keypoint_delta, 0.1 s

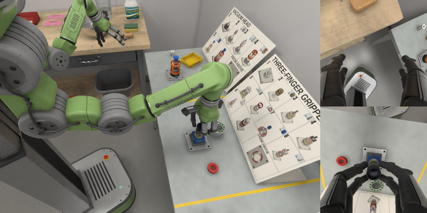R 156 585 393, 0 100 0, -31 0 95, 24, tips 18 -20 147, 18 20 147, -18 20 147, -18 -20 147. L -273 551 958, 31 94 17, 92 -25 -31, 126, tips 18 74 147, 18 -74 147, -18 -74 147, -18 74 147. Base. Camera 690, 0 76 65, 100 0 0

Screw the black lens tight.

R500500500515499515485499486t500500500i500500500m500500499r500500500 L500500500 B500500500
